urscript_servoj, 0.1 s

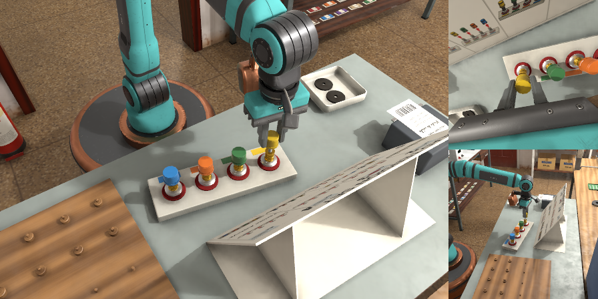R joints 20 5 96 0 79 -165, 664 -222 105, 0 0 -100, -58 -82 0, 29. Camera 866 -693 664, -36 54 -76, 83 55 -1
servoj([0.3547, 0.0801, 1.6787, 0.0038, 1.3796, -2.8822])
rq_move(188)

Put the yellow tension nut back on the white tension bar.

servoj([0.3534, 0.0805, 1.6891, 0.0038, 1.3690, -2.8809])
rq_move(211)
